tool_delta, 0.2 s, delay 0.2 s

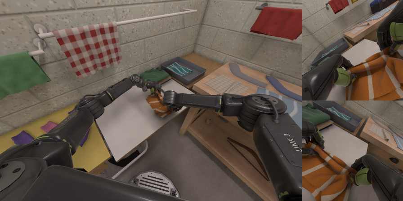R 127 541 420, -18 98 12, 78 7 62, 0, tips 18 47 121, 21 63 125, 4 58 126, -12 57 121, -27 57 109. L 47 540 544, 30 95 -3, -83 25 -49, 0, tips 17 -42 122, 20 -58 125, 4 -56 125, -12 -52 120, -28 -54 109. Base. Head 12 48. Camera 576, 0 75 67, 100 0 0

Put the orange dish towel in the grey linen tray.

R499504502t500513494i500490497m500493497r500500500l500500500 L499497503500499500500t501484493i500513495m500504498r500500500l500500500 B500500500
